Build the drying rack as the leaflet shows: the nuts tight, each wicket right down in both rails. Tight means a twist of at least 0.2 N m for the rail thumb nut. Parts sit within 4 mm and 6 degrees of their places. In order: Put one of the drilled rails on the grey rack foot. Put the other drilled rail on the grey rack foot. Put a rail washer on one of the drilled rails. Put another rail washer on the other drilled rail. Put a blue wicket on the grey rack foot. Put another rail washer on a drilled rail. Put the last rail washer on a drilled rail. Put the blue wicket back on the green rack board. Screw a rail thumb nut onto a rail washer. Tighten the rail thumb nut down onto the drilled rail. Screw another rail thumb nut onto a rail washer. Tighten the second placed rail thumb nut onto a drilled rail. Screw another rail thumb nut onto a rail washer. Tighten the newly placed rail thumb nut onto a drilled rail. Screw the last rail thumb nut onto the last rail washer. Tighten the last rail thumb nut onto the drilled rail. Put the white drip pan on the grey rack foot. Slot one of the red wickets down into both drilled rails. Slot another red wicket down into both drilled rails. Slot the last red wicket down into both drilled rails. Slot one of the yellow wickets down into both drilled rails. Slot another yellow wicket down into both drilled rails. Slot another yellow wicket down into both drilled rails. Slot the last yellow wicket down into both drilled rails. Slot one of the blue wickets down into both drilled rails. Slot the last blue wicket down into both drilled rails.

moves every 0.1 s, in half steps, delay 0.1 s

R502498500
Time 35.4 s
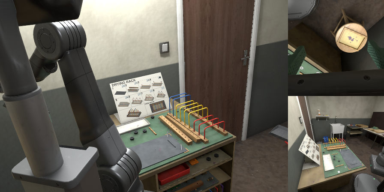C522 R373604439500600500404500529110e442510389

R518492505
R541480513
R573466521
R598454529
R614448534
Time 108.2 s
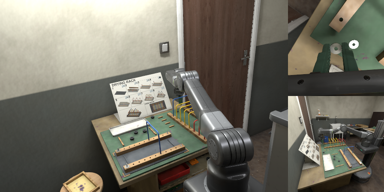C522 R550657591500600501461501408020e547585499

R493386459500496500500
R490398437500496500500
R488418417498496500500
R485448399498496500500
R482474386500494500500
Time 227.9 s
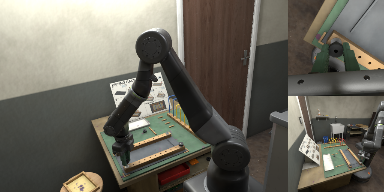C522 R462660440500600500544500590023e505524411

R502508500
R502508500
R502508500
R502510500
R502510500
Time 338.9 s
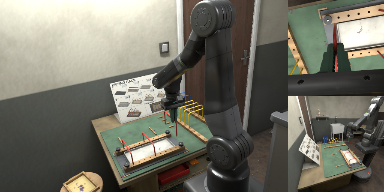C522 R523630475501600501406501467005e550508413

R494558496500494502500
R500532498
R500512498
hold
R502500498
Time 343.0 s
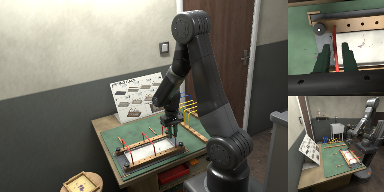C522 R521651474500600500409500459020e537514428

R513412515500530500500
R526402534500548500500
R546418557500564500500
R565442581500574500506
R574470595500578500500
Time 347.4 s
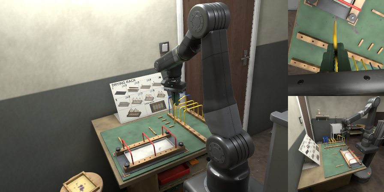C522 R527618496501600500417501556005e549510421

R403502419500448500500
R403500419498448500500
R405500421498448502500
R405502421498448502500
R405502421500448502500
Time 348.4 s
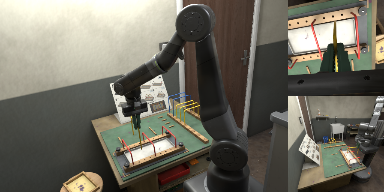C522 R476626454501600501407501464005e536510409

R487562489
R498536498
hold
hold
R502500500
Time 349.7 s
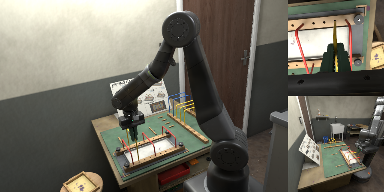C522 R473637452500600501409501459005e526513411

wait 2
R502500500
R502506500500498500500
R504508500
R504506500
R502506500
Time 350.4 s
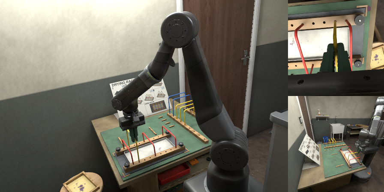C522 R473638452501600501409501458005e525514412

R502508500
R502510500
R502510500
R500510500
R502510500
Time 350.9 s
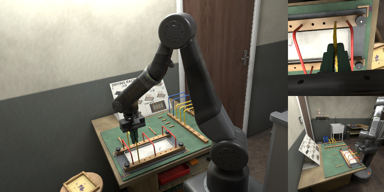C522 R473641452500600500409501458005e524515413

R502510500
R502508500500500502500
R502508498
R502510498
R502508500
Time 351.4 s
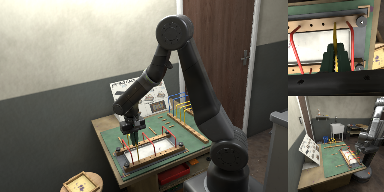C522 R473644452500600500409500458005e522516413

hold
hold
R502498500
hold
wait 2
R500500500500500500515
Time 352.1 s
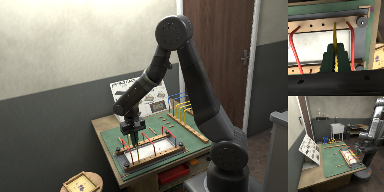C522 R473644452500600500409500458005e521516414

hold
hold
hold
hold
hold
R504472500500504500500
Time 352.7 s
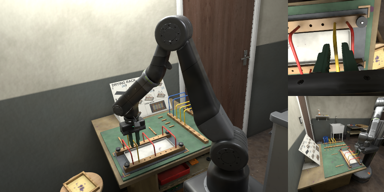C522 R473645452500600500409500458020e521516414

R506440502500510500500
R517412513500520500500
R528396526500532500500
R549404547500542500500
R568426567500546500506
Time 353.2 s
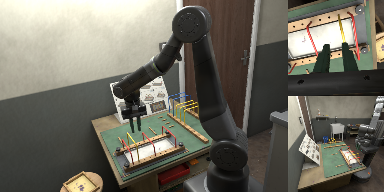C522 R477624456500600501403500477020e534511409

R583458580500544500500
R590484586500540498500
R592498591500540498500
R592502591500540498500
R592502591500540498500
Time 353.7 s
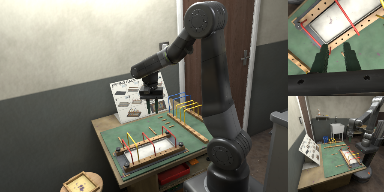C522 R500616479500600500402500517026e545509412

R590502590500540498500
R590504590502540500500
R592504591502540500500
R592502591500538498500
R592502591500538498500
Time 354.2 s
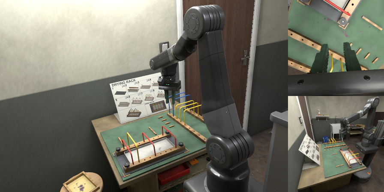C522 R525616504499600500415500553026e547511425

R592510589502542498500
R590522586502544498500
R579548576500548498500
R562574558500550500500
R538576535502538500500
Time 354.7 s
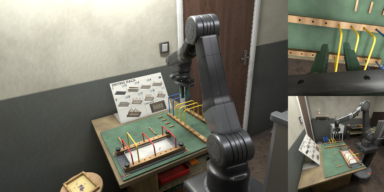C522 R547621525500600499441501580026e550518444

R515562515502524498500
R504536502
R500512498
hold
hold
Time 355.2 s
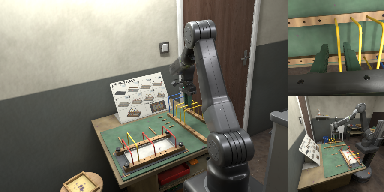C522 R552635531500600500458500591026e550523454

R500500498500502500500
hold
R498510498
R498530498
R498542500
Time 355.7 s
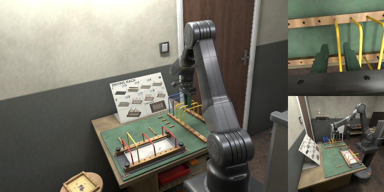C522 R552637530500600500459500591026e550524454

R498542500
R498532498
R498518496
R500508496
hold
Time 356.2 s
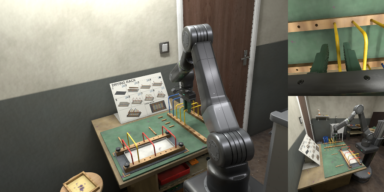C522 R551646531500600500459500591026e549527459

R500498498
R500498498500500500474
hold
hold
hold
hold
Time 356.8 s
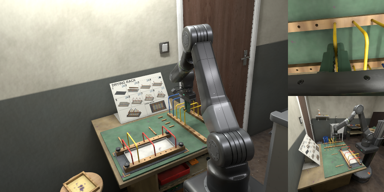C522 R551646531500600500459501591005e549527459

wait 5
R498498496
hold
hold
R500472498
R500442496
R499412492500498500500
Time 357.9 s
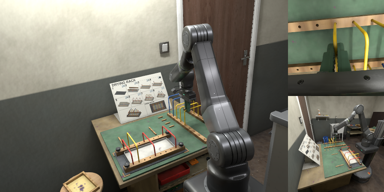C522 R551644530500600499459501591005e549526458

R493394487500494500500
R479388479500488500500
R466394466500478500500
R450414446500466500500
R437438428500456500500
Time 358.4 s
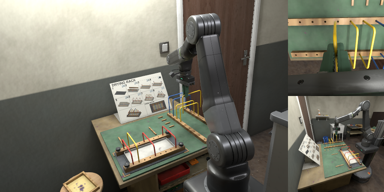C522 R547616526500600500450500586005e551517442

R428464415500450500500
R422486410500446500500
R420498410498444500500
R420500410498444500500
R422500410500446500500
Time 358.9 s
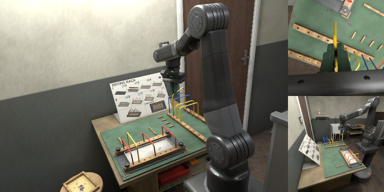C522 R527607503501600500415500553005e549510421

R422500408500446500500
R422500410498444502500
R422502412498444502500
R422508412500444500500
R424518415500446500500
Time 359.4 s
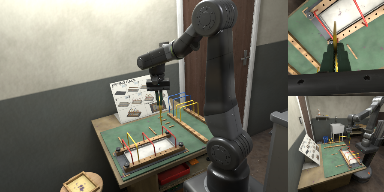C522 R505607478501600500400501503005e550508408

R431544423498452502500
R440572436498460502500
R459594455500472502500
R478602472500482502500
R491588487
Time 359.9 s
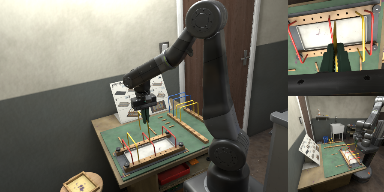C522 R488622459501600501407501462005e542509408

R498562496500498500500
R502532498
R500512500
hold
hold
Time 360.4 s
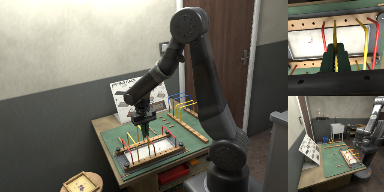C522 R486637458501600500409501459005e533512413

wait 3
R504498500
hold
hold
R502500500
hold
R502500500
R502502500
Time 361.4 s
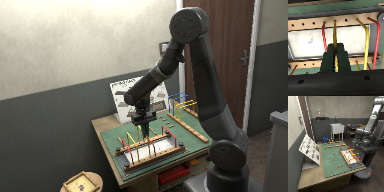C522 R487637458501600500409501459005e533512413

R502506500500500502500
R502508500
R502506500
R502506500
R502508500
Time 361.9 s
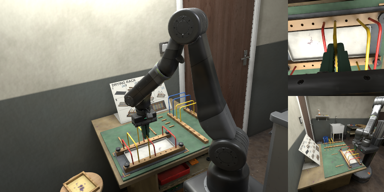C522 R487639458500600500409500459005e532512414

R502510500
R500510500
R500508500
R502508500
R502510500
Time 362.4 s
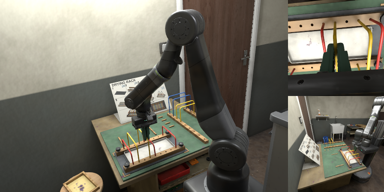C522 R487642458500600500409500459005e530513415

R502510500
R502510500
R502510500
hold
hold
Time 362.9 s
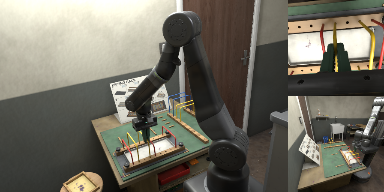C522 R487644458500600500409500459005e528514416

R502498500
hold
hold
hold
R502500500500500500515
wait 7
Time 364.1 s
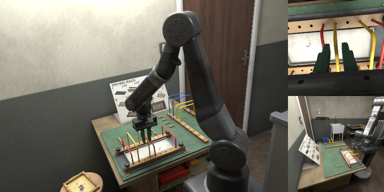C522 R487645458500600500409500459020e528514416

R500472500500504500500
R504440502500510500500
R515412517502524500500
R529400538500540500500
R550416564500548500500
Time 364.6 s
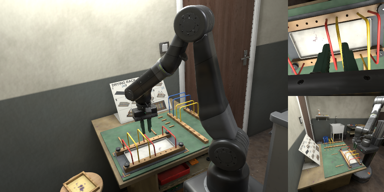C522 R489630461500600501404500472020e536511412

R564446585500550500506
R572474597500546500500
R575492601500544498500
R577500602500544498500
R575502601500542498500
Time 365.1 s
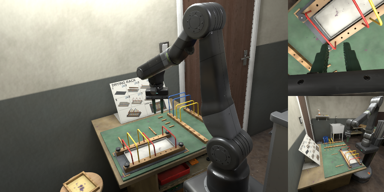C522 R507619486500600500401500516026e544510416

R577502602500542498500
R577502604500544500500
R575502603502544500500
R575504603502542498500
R575506603500544498500
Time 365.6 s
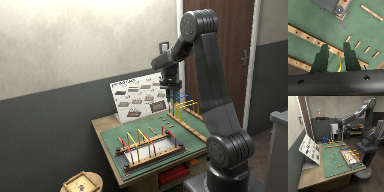C522 R528619514500600500416500555026e545514433

R575512601500546498500
R570532593502552500500
R561554578502556500500
R539562549502544498500
R517558521502528498500
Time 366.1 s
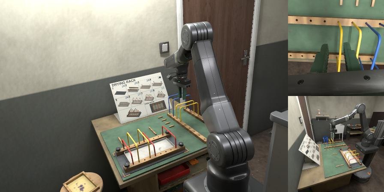C522 R546628539500600499450501587026e548525455

R504534502502514500500
hold
hold
hold
hold
hold
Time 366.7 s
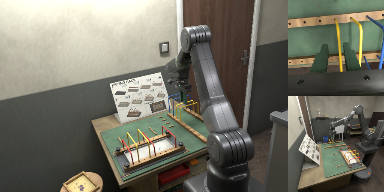C522 R547634541500600500459500591026e548528460

R498500498
R496498498
R498498496
hold
R500498498
hold
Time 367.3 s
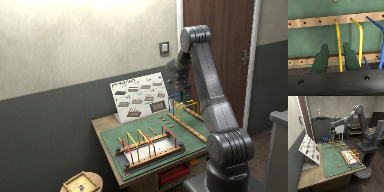C522 R547634541500600500458500591026e548528460

R500510498
R500532498
R500544500498500498500
R500544500
R498532498
R500518498
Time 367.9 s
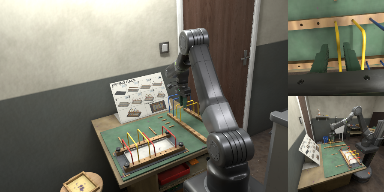C522 R547643541501600499458501591026e547532464

R500506498
R500502498
hold
R500498498502500500474
hold
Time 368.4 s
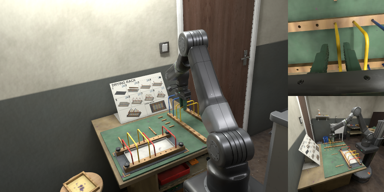C522 R547646541501600499458501591026e546533465

R500498498500500500500
hold
hold
hold
hold
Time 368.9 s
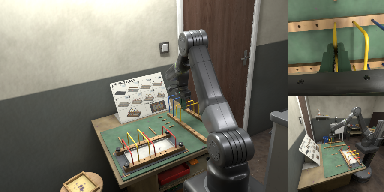C522 R547646541501600499458501591005e546533465

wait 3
R500472498
R498442496500498500500
R493414487500492500500
R484400473500486500500
R469406448500472500500
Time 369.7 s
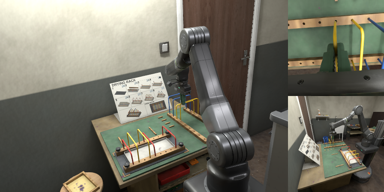C522 R546635540501600500456501590005e547528460

R455426423500456500500
R446456406500446500500
R441480398498442500500
R437494393498440500500
R437498395500440500500
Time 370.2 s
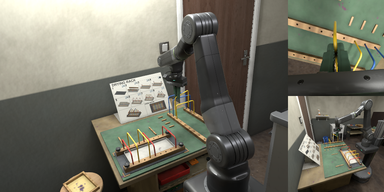C522 R535618522501600500427500568005e546516438

R437500395500440500500
R437500395498438500500
R437498395498438500500
R437500397500440502500
R439510398500440502500
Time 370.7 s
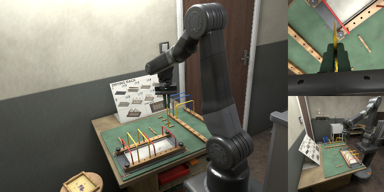C522 R516618490501600501401501510005e547510418

R441524402498442500500
R448552416498452500500
R460574437498464502500
R478572464500478502500
R493556487
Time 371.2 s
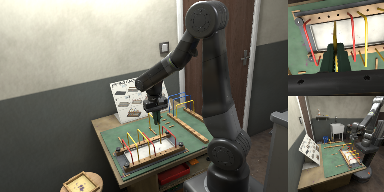C522 R502627467501600501406501465005e544509411

R500532498
R500512500
hold
hold
hold
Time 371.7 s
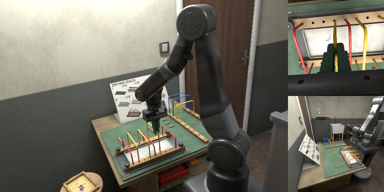C522 R500637464500600501409501459005e539510414

hold
R502498500
R504498502
hold
R502500500
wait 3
R502502498
R502506498498498502500
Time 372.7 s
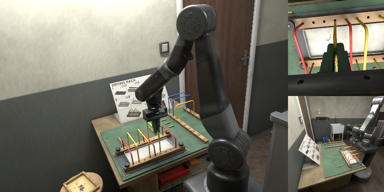C522 R500637464500600501409501459005e539510414

R502508498
R502506498500500500500
R502506498
R502508500
R502510500
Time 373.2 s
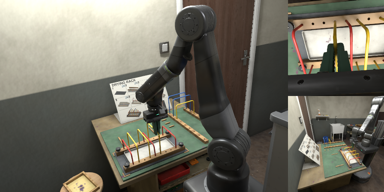C522 R500639464500600500409500458005e538511415

R500510500
R500510500
R500510498
R500510498
R502510500
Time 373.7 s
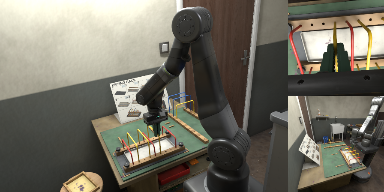C522 R500642464500600500409500458005e535512417

R502510500
R502508500
R500504498
hold
hold
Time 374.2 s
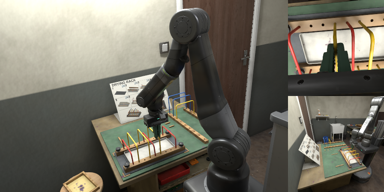C522 R500644464500600500409500458005e534512418

R502502500
R502502500500500500515
hold
hold
hold
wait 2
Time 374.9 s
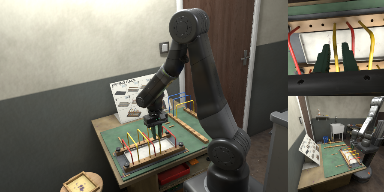C522 R500645464500600500409500458020e534512418

hold
hold
hold
hold
hold
